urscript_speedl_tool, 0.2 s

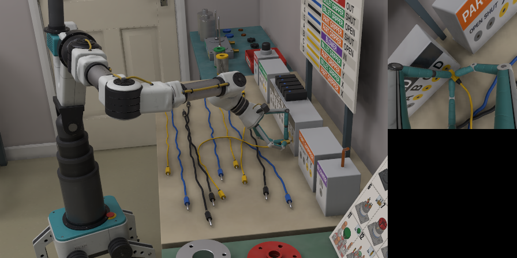R 260 848 1535, 74 67 -6, -65 69 -31, 11, tips 0 -9 165, 12 6 166, -12 6 166. Base. Camera 877, -3 45 89, 100 6 0

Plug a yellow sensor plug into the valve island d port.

speedl(in_tool([0.002, -0.004, -0.005, 0.00, 0.00, 0.00]), a=5)
rq_move(255)
set_thumb([0.000, 0.000, 0.000])
set_index([0.000, 0.000, 0.000])
set_middle([0.000, 0.000, 0.000])
set_base([0.000, 0.000, 0.00])
